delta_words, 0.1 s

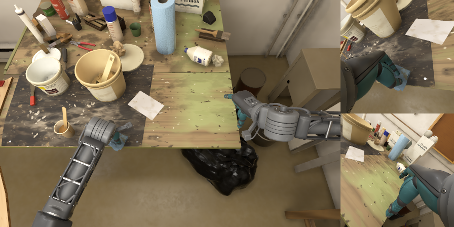R 203 649 342, -7 98 20, -33 -21 92, 72, tips 15 -13 123, 15 106 124, 6 43 74, -10 40 66. L -240 768 278, 13 96 -23, 48 -26 -84, 4, tips 15 -32 124, 16 -59 124, 7 -44 74, -10 -40 66. Base. Camera 1587, -3 89 46, 100 4 0

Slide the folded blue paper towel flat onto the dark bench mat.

R right 0 close 1t500500500i500500500m500500500r500500499 L down 1 away 5 tipnear 3 tipright 1 open 4t500500500i498493502m500500500r500500500 B500500500
